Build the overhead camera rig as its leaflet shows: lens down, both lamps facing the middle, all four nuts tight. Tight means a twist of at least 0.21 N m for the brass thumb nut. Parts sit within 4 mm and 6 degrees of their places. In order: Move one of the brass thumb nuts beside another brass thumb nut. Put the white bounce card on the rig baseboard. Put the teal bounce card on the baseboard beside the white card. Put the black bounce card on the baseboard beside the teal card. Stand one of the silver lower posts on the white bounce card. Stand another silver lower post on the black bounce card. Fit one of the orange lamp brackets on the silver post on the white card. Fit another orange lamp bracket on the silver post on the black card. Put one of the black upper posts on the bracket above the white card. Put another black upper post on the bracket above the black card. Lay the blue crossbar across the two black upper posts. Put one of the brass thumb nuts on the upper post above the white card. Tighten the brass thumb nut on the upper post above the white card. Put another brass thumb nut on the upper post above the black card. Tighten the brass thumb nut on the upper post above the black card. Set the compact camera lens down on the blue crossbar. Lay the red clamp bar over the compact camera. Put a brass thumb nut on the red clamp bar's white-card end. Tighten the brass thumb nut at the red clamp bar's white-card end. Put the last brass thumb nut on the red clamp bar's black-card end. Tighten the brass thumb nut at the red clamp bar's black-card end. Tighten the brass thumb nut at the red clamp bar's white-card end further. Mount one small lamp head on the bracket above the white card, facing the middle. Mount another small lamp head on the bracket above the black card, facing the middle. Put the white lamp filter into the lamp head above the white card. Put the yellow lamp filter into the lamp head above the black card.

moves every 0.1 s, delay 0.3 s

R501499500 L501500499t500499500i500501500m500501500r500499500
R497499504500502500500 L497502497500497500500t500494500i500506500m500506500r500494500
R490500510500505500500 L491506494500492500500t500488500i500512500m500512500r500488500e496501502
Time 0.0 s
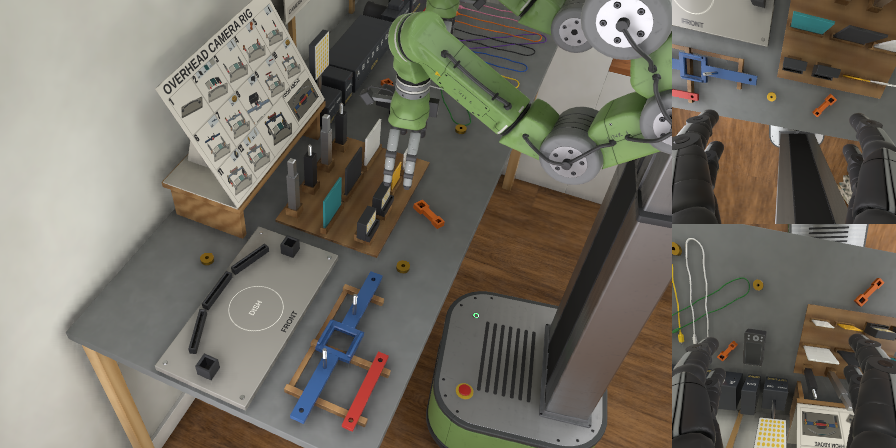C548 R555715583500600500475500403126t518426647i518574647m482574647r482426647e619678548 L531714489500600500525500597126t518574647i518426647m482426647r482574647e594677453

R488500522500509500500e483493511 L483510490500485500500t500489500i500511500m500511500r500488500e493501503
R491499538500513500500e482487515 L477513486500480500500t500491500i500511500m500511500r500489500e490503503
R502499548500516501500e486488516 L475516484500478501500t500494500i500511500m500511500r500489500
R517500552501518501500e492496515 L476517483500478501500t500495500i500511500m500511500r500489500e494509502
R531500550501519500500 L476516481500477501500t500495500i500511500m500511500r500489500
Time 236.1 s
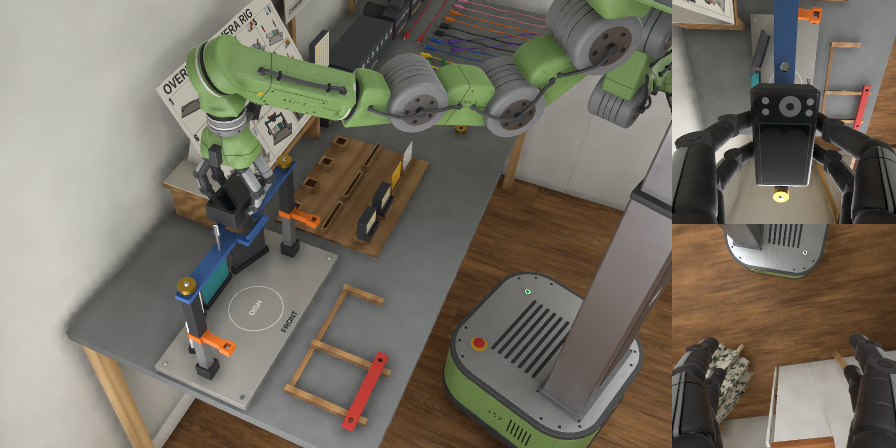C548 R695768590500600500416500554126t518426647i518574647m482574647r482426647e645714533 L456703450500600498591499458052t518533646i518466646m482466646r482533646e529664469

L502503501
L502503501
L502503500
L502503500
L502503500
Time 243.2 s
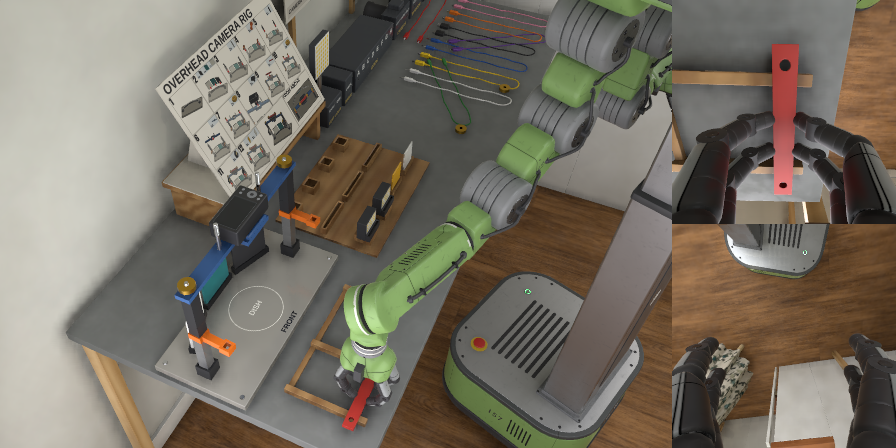C548 R695768590500600500416500554126t518426647i518574647m482574647r482426647e645714533 L512780403500600500591500458016t518516646i518484646m482484645r482516646e568707456

L493437506
L489435510
L485436515
L480438519
L475442523
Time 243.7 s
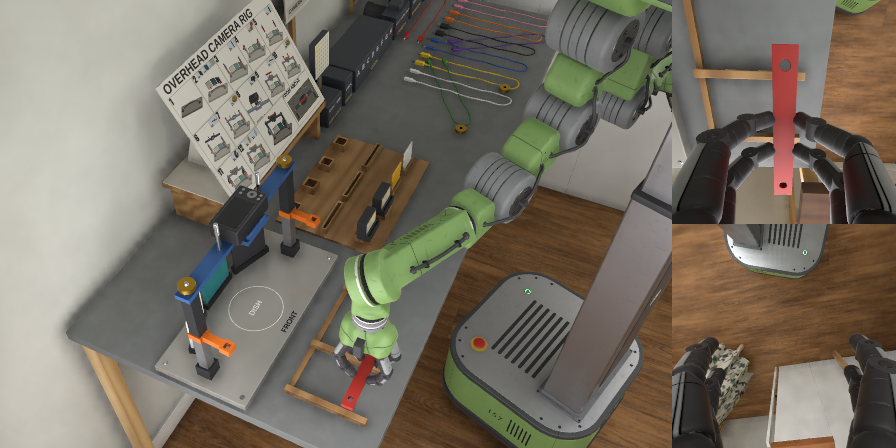C548 R695768590500600500416500554126t518426647i518574647m482574647r482426647e645714533 L511760404500600499591500458016t518516646i518484646m482484645r482516646e568702457

L471446526500501499500
Re500501500 L467450530e476462505
Re500502500 L463453532e475457506
Re500502500 L460457535e473456508
Re500502500 L458461537e471461509
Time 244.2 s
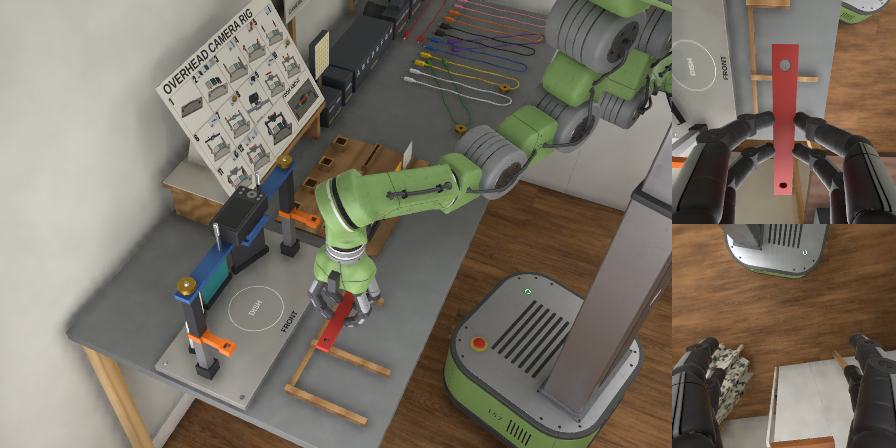C548 R695768590500600500416500554126t518426647i518574647m482574647r482426647e645714533 L498727416500600499591499458016t518516646i518484646m482484645r482516646e558684458

L457465539
L457468540
L459473539
L462479536
L471485527
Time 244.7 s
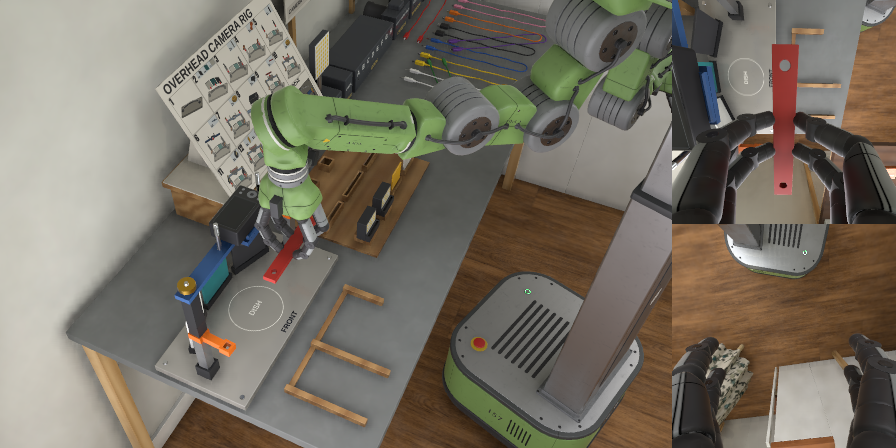C548 R695768590500600500416500554126t518426647i518574647m482574647r482426647e645715533 L478708432501600499591498458016t518516646i518484646m482484645r482516646e545667462

L482490517
L493495508
hold
hold
hold
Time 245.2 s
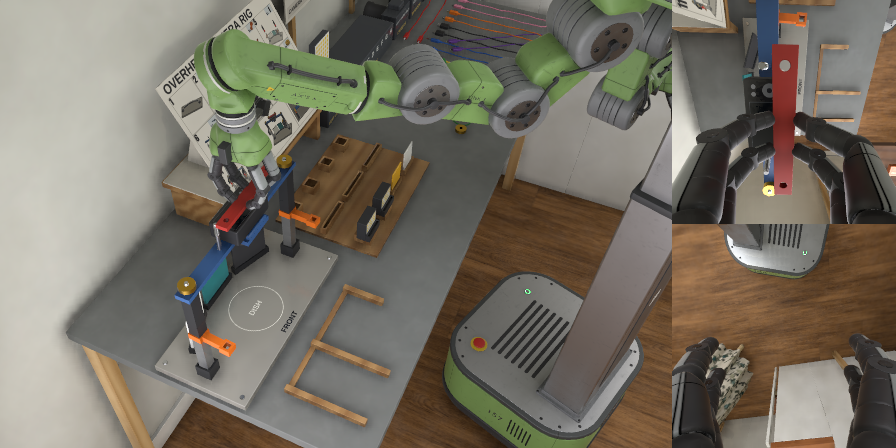C548 R695768591500600500416500554126t518426647i518574647m482574647r482426647e645715534 L460699448502600499591498458016t518516646i518484646m482484645r482516646e531658467

hold
L501499500
L500499500
L499500501
L498501502
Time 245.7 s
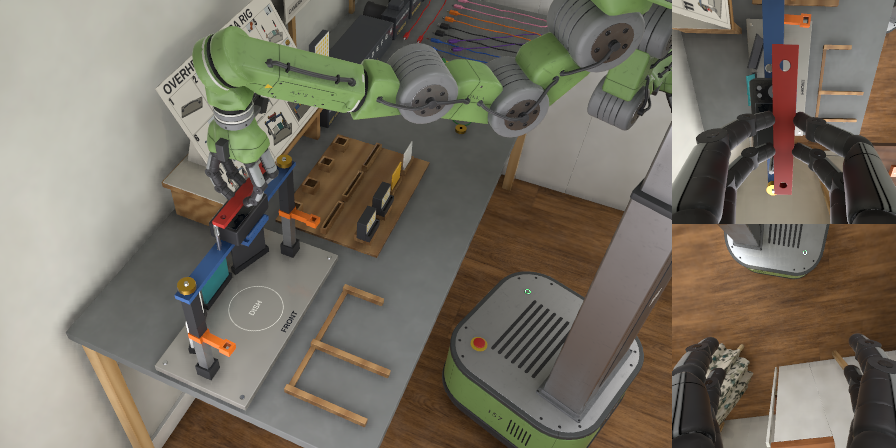C548 R695768590500600500416500554126t518426647i518574647m482574647r482426647e645715534 L460698449501600499591499458016t518516646i518484646m482484645r482516646e531658468

L497501502
L496500502501501500500
L496500502
L497501502
L498502502
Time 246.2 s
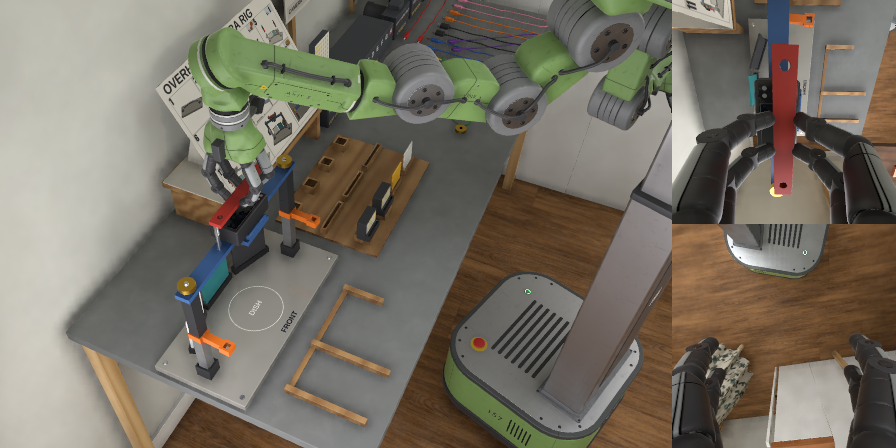C548 R695768590500600500416500554126t518426647i518574647m482574647r482426647e645715534 L457699450501600500590499457016t518516646i518484646m482484645r482516646e529658468

L499502501
L500503501
L501504500
L502505500
L503505500
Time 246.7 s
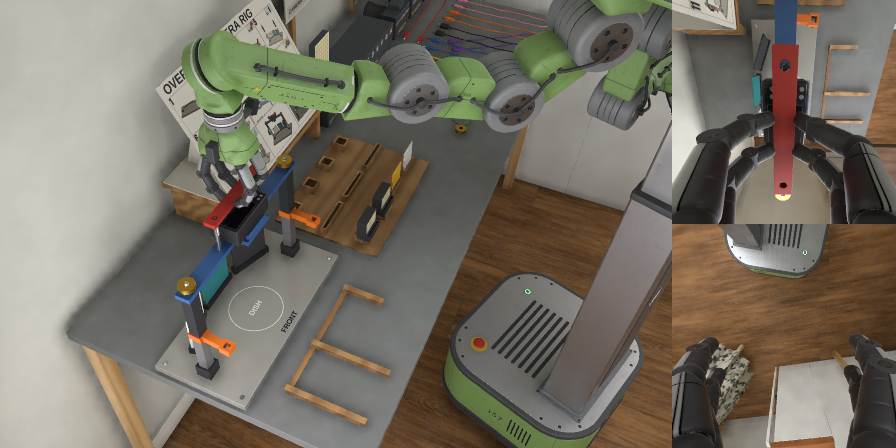C548 R695768590500600500416500554126t518426647i518574647m482574647r482426647e645715534 L455701450501600500590499457016t518516646i518484646m482484645r482516646e528658468

L503507500
L501499500500500500500
hold
hold
hold
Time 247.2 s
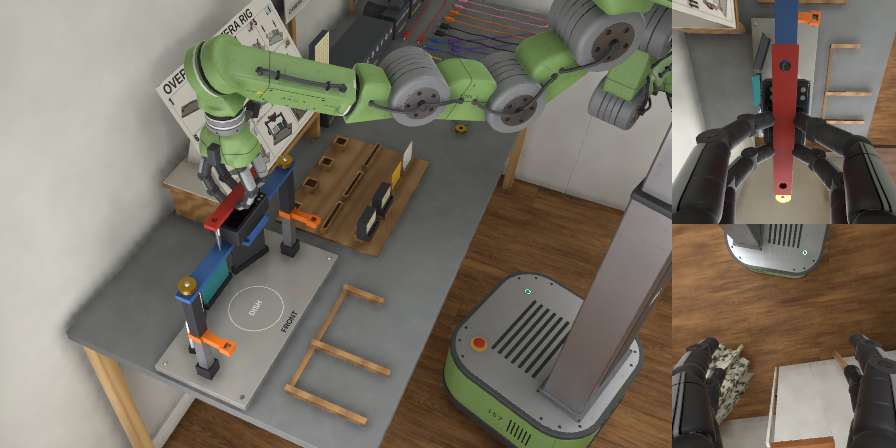C548 R695768590500600500416500554126t518426647i518574647m482574647r482426647e645715533 L456702450500600500590500457016t518516645i518484646m482484645r482516645e528659468

hold
hold
L503498501
hold
L502498500
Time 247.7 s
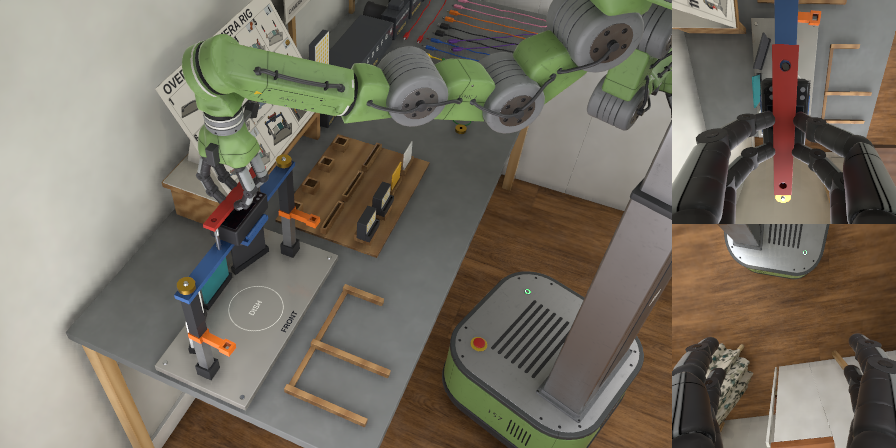C548 R695768590500600500416500554126t518426647i518574647m482574647r482426647e645715534 L455702450501600500590499457016t518516645i518484646m482484645r482516645e528659468

L502499500
L503502499
L502503500
L501504500
L501504500
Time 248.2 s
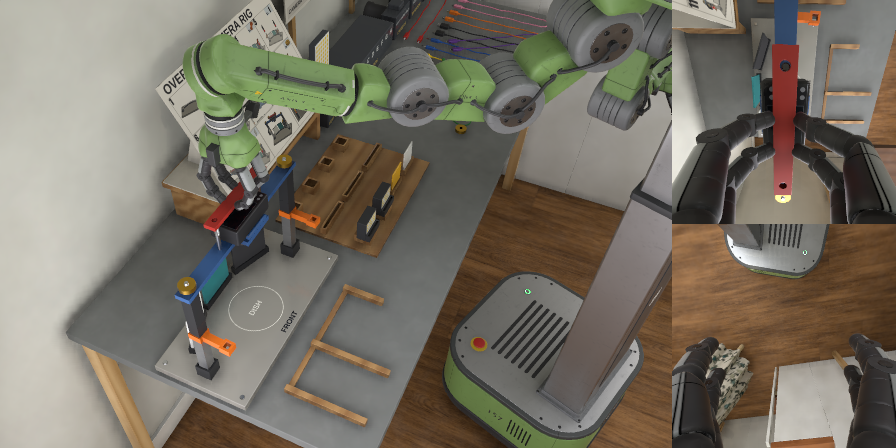C548 R695768590500600500416500554126t518426647i518574647m482574647r482426647e645715534 L456702450501600500590500457016t518516645i518484646m482484645r482516645e528660468

L502505500
L502505500
L502505500
L502505500
L502504500
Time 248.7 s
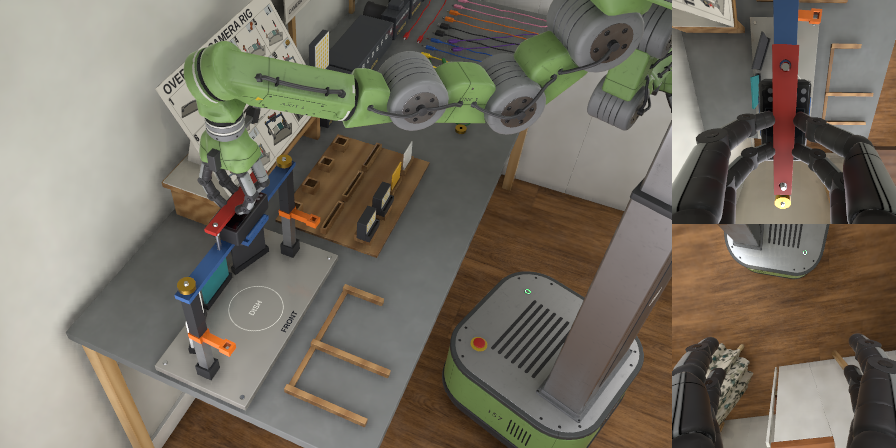C548 R695768590500600500416500554126t518426647i518574647m482574647r482426647e645715534 L456705450501600500590500457016t518516645i518484646m482484645r482516645e528662468

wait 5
L502500500
hold
hold
L502499500t500492497i500513495m500512496r500488496
Lt500499500i500501500m500501500r500499500
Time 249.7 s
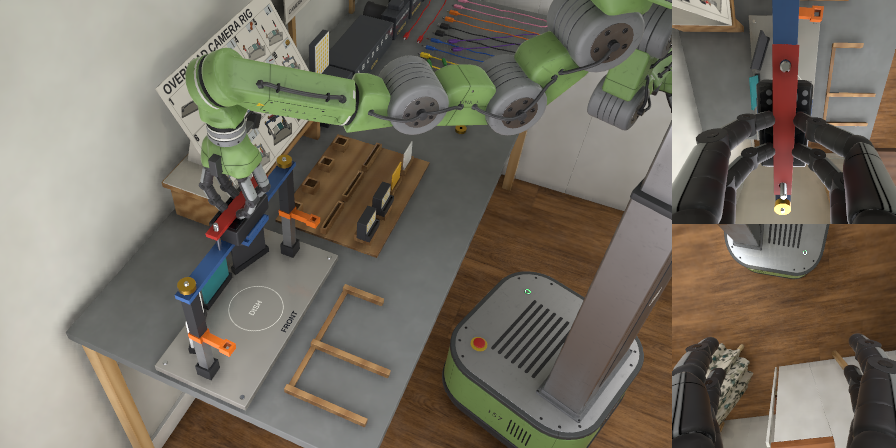C548 R695768590500600500416500554126t518426647i518574647m482574647r482426647e645715534 L456707450500600500590500457017t518516646i518484646m482484645r482516646e528664468

L502499500t500501500i500499500m500499500r500501500
Lt500501500i500499500m500499500r500501500
Lt500502500i500499500m500499500r500502500
L502498500t500502500i500498500m500498500r500502500
L502491501t500508500i500491500m500491500r500509500
L502484503500503500500t500503500i500496500m500496500r500504500
L504480515500512500500t500507500i500493500m500493500r500507500
L508480530500523500500t500507500i500493500m500493500r500507500
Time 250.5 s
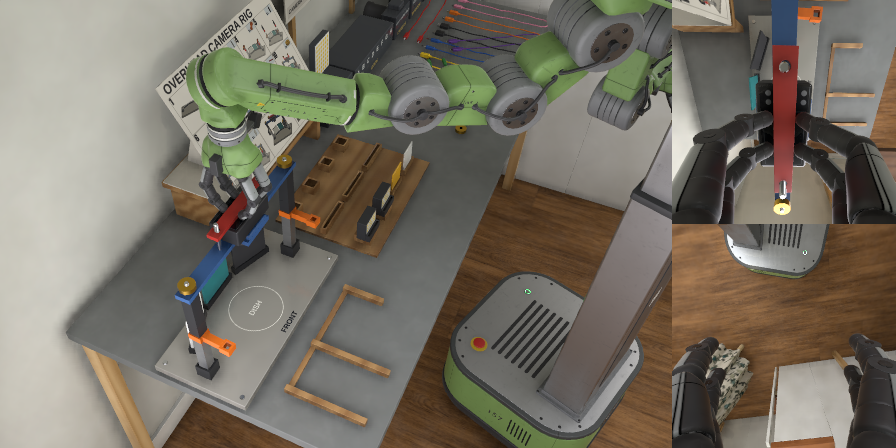C548 R695768590500600500416500554126t518426647i518574647m482574647r482426647e645715534 L456706450501600500590499457026t518521646i518479646m482479646r482521646e529663468

L512483546500533500500
L515485556500540499500
L517486563500544499500
L517486565500545499500m500499501r500501501e514493531
L517489564500545499500e512498530
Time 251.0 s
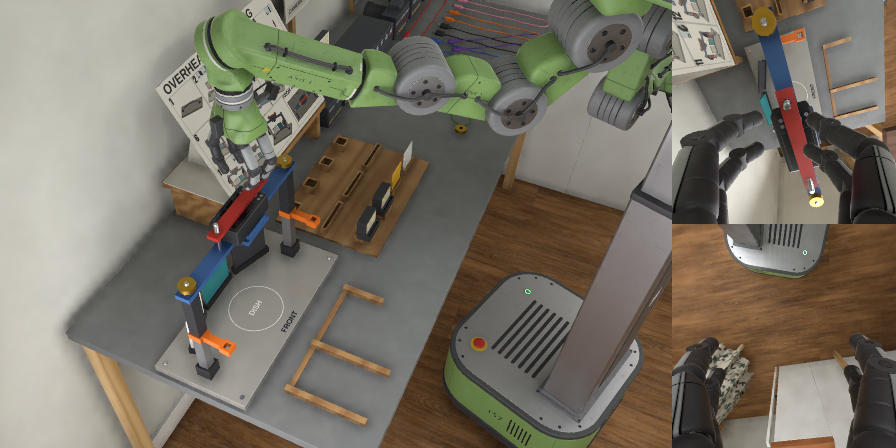C548 R695768590500600500416500554126t518426647i518574647m482574647r482426647e645715534 L459698464500600500568500427044t518530646i518470646m482470646r482530646e531658474

L518492564501545499500e512498529
L523497564501546499500e516501528
L529502563500545499500
L533511559500545500500
Re500499500 L536519553501545500500e525520520
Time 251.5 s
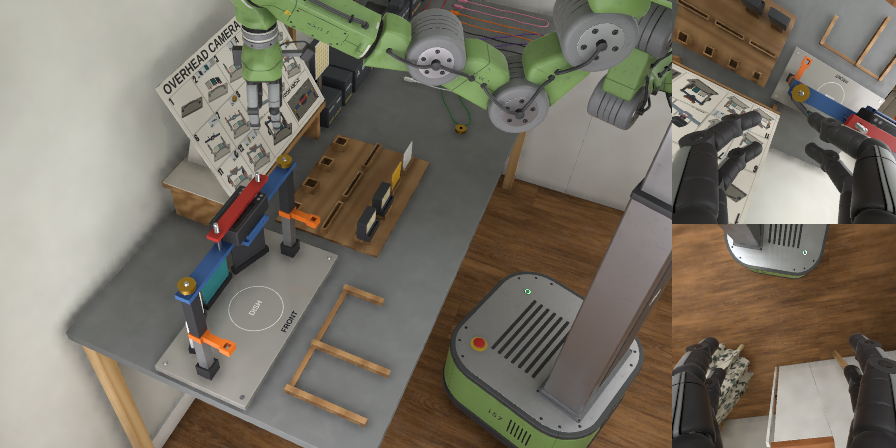C548 R695768590500600500416500554126t518426647i518574647m482574647r482426647e645715533 L467693498500600499494499400046t518531646i518469646m482469647r482531647e539656490

Re500498500 L538529546501545499500e526529516
L539535540500544499500
Re500498500 L540541534500544499500e530533508
Re500498500 L541544530500544499500e529538505
Re500498500 L543543527501545499500e530538502
